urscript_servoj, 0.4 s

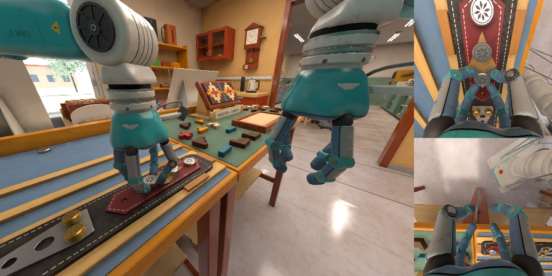R joints 77 37 -64 115 85 -98 -15, 366 -83 944, 0 0 -100, -27 96 0, 40, tips 0 -27 123, 27 0 123, 0 27 123, -27 0 123. L joints 74 52 -75 126 -98 85 12, 347 161 893, 0 0 -100, 24 -97 0, 26, tips 0 20 123, 21 0 123, 0 -19 123, -18 0 124. Torso joints 429. Base. Camera 168 18 1059, 91 18 -38, 19 -98 0
servoj([1.3418, 0.6391, -1.1123, 2.0021, 1.4815, -1.7036, -0.2538]) # right
rq_move(174) # right
set_thumb([0.000, -0.027, 0.123]) # right
set_index([0.027, 0.000, 0.123]) # right
set_middle([0.000, 0.027, 0.123]) # right
set_ring([-0.027, 0.000, 0.123]) # right
servoj([1.2994, 0.9121, -1.3054, 2.1909, -1.7103, 1.4823, 0.2128]) # left
rq_move(203) # left
set_thumb([0.000, 0.020, 0.123]) # left
set_index([0.021, 0.000, 0.123]) # left
set_middle([0.000, -0.019, 0.123]) # left
set_ring([-0.018, 0.000, 0.124]) # left
set_torso([0.429])
set_base([0.000, 0.000, 0.0000])

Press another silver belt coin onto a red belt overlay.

rq_move(173) # right
set_thumb([0.000, -0.027, 0.124]) # right
set_middle([0.000, 0.028, 0.123]) # right
servoj([1.3474, 0.9294, -1.2592, 2.2063, -1.6317, 1.5172, 0.2188]) # left
rq_move(195) # left
set_thumb([0.000, 0.024, 0.122]) # left
set_index([0.025, 0.000, 0.123]) # left
set_middle([0.000, -0.024, 0.123]) # left
set_ring([-0.024, 0.000, 0.123]) # left
